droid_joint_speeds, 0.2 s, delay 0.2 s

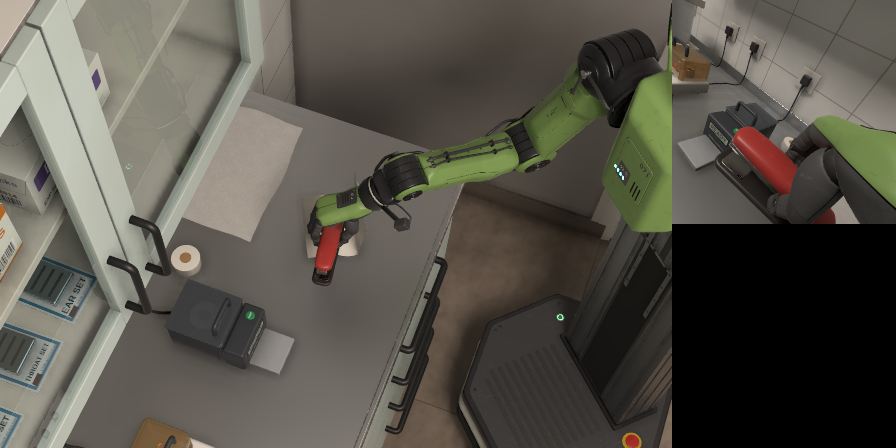R joints 6 14 107 -67 29, 553 -252 162, 23 6 -97, 91 -38 19, 14, tips 16 28 124, 21 60 124, 7 55 126, -12 52 121. Torso joints 926. Camera 927 642 2065, -19 -43 -88, -92 40 0

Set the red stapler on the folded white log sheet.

[-0.62, 0.58, 0.47, 0.01, 0.78, 0.99, 0.005, 0.003, 0.000, 0.000, 0.000, 0.000, 0.002, -0.005, -0.003, -0.002, 0.005, 0.001, 0.000]
